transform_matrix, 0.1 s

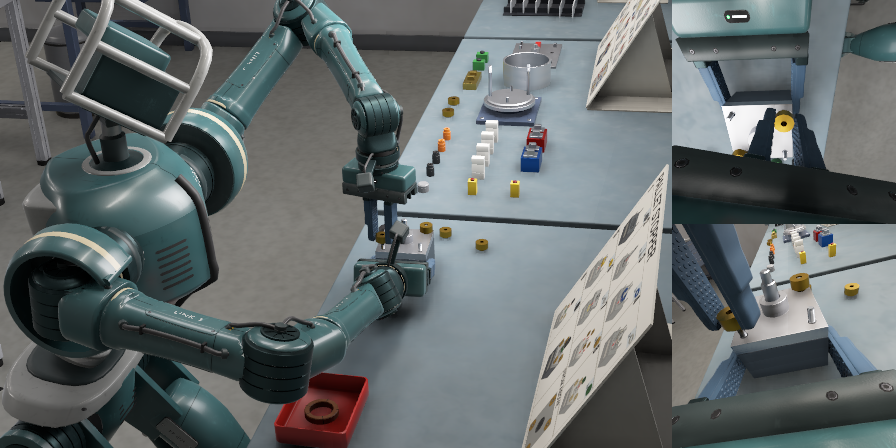R 398 218 28, -4 95 -30, 100 5 0, 84. L 366 216 84, 0 0 -100, -98 22 0, 20. Base. Camera 798 -1342 943, -28 84 -46, 96 28 -7
right matrix: -0.014 0.999 -0.044 0.398 0.296 0.046 0.954 0.218 0.955 0.000 -0.296 0.028; gripper: 0.084
left matrix: -0.216 -0.976 -0.005 0.366 -0.976 0.216 -0.001 0.216 0.002 0.004 -1.000 0.084; gripper: 0.020
base: 0.000 0.000 0.000

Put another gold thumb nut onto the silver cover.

right matrix: -0.017 0.999 -0.042 0.397 0.293 0.045 0.955 0.218 0.956 0.004 -0.293 0.028; gripper: 0.074
left matrix: -0.216 -0.976 -0.005 0.366 -0.976 0.216 0.000 0.216 0.001 0.005 -1.000 0.080; gripper: 0.000
